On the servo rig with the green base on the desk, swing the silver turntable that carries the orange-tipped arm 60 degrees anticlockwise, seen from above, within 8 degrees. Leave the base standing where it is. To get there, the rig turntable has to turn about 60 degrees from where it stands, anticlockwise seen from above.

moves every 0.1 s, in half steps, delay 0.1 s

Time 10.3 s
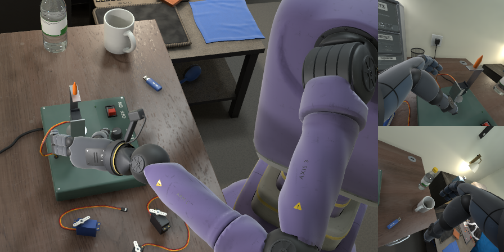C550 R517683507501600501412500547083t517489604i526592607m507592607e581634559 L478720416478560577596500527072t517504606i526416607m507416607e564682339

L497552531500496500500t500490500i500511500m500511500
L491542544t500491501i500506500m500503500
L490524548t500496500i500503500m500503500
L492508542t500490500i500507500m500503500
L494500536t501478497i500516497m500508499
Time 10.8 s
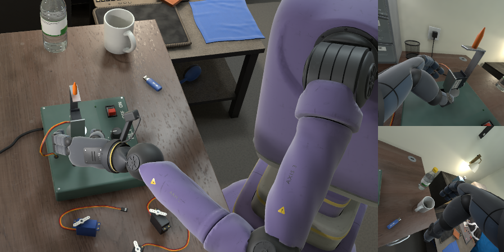C550 R517684507501600501412500547083t517489604i526592607m507592607e581634559 L475730426477560577596500529051t517492606i526425607m507425607e562696348

L495498528t500496500i500504500m500502500
L496500520t500507500i500497500m500497500
L497500512
hold
L504496501t500504500i500499500m500499500
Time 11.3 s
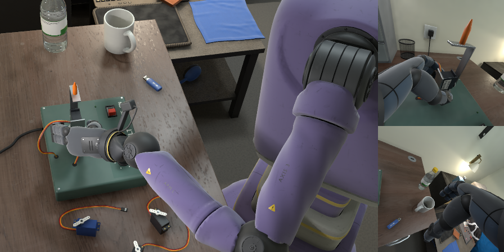C550 R517683507501600501412500547083t517489604i526592607m507592607e581634559 L474731431477560576596500529049t517491606i526427607m507427607e559699351

hold
hold
Lt500496500i500504500m500504500
Lt500488500i500512500m500512500
Li500512500m500512500
Lt500489500i500512500m500512500
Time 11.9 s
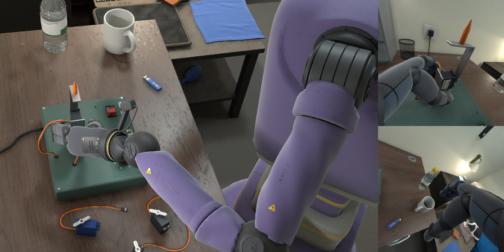C550 R517683507501600501412500547083t517489604i526592607m507592607e581634559 L474731431477560577596500529038t517487606i526433607m507433607e559699351

Lt500490500i500512500m500512500
Lt500490500i500505500m500505500
Lt500496500i500506500m500506500
Lt500499499i500503499m500503499
Lt500493498i500508498m500506499
Lt501486496i500512496m500508498
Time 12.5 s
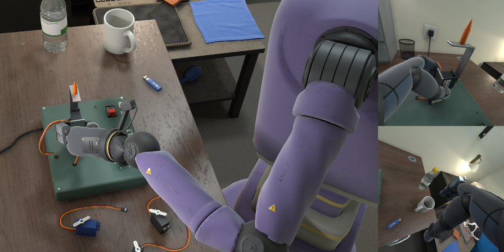C550 R517684507501600501412500547083t517489604i526592607m507592607e581634559 L474731431477560576596500529017t517477606i526444607m507444607e559699351

Lt501484495i500513495m500508497
L504496501500494500500m500508497
L506496502500484500500
L506496502500474500500
L506496502500468500500
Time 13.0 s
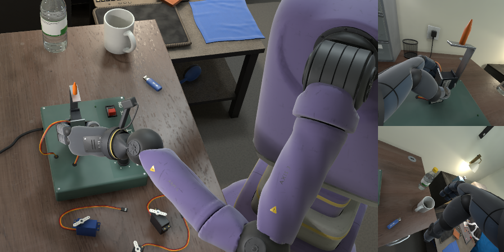C550 R517683507501600501412500547083t517489604i526592607m507592607e581634559 L474731431469560574592500539015t516476605i526445607m507445607e563705356

L506496502500464500500
L506496502499462502500
L506496502501462503500
L506498502502462501500
L504496501500464500500
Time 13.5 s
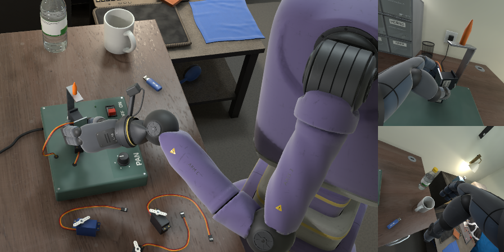C550 R517683507501600501412500547083t517489604i526592607m507592607e581634559 L474731431446560559574500567015t516476605i526446607m507446607e572720373

L506496502500464500500
L506496502500462500500
L503496503500462500500
L503496503500462500500
L503496503500464500500
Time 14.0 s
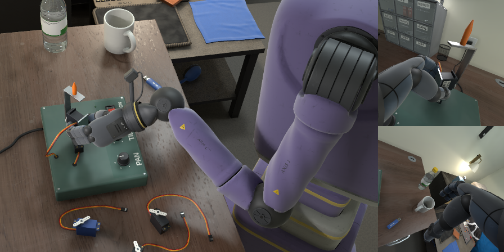C550 R517683507501600501412500547083t517489604i526592607m507592607e581634559 L475731432430560538547500588015t516477605i526446607m507446607e575728393

L503496503500464500500
L503496503499462502500
L503496503499468502500
L502496501500476500500
hold
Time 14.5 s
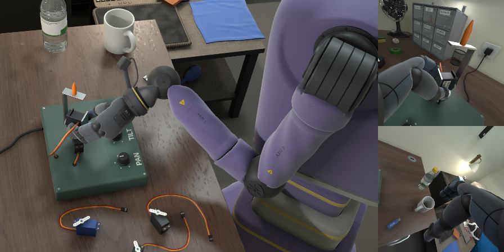C550 R517684508501600501412500547083t517489604i526592607m507592607e581634559 L475731432422560516519500598015t515477605i526447607m507446607e573729409

L501496498500496500500
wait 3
Lt502488497i500507497m500503499
Lt502501500i500494500m500492500
Lt501513500i500483500m500485500
Lt501516500i500481500
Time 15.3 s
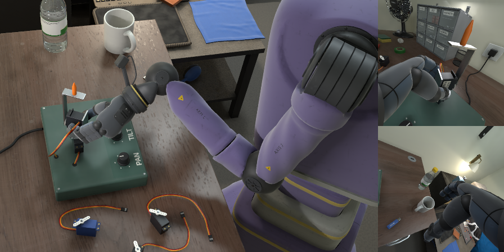C550 R517683508501600501412500547083t517489604i526592607m507592607e581634559 L475730432421560514517500598019t516478605i526444607m507444607e573729410

Lt501516500i500485500m500486500
Lt500508500
Lt500502500i500496500
hold
hold
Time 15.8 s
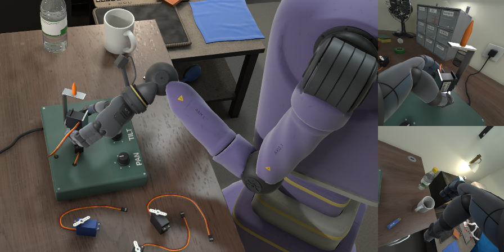C550 R517684507501600501412500547083t517489604i526592607m507592607e581634559 L475730432421560514518500598051t517493606i526427607m507427607e573729410

hold
L513496499e497498486
L528494494e499500470
L547488490e506500453
L563482488e507498445
L570464486e514496454
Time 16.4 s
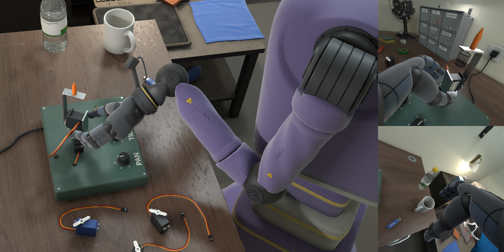C550 R517684507501600501412500547083t517489604i526592607m507592607e581634559 L484728430421560514518500598051t517493606i526427607m507427607e575729400

L572444487e518498475
L562434490e513500494
L549436491e503502503
L530456495
hold
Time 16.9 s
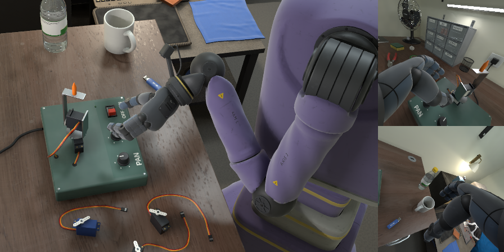C550 R517684507501600501412500547083t517489604i526592607m507592607e581634559 L498714428422560514518500598051t517493606i526427607m507427607e578729397

hold
L502498501
hold
hold
hold
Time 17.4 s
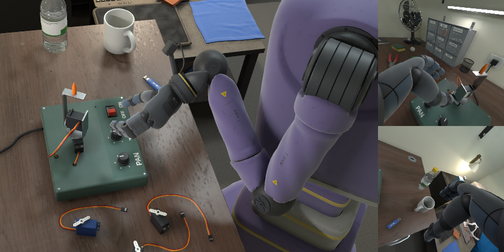C550 R517683507501600501412500547083t517489604i526592607m507592607e581634559 L498714428422560514518500598051t517493606i526427607m507427607e578729397

hold
hold
hold
hold
hold
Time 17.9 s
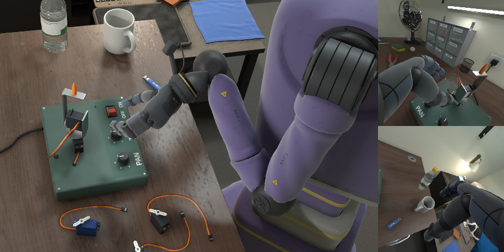C550 R517683507501600501412500547083t517489604i526592607m507592607e581634559 L498714428422560514518500598051t517493606i526427607m507427607e578729397

done
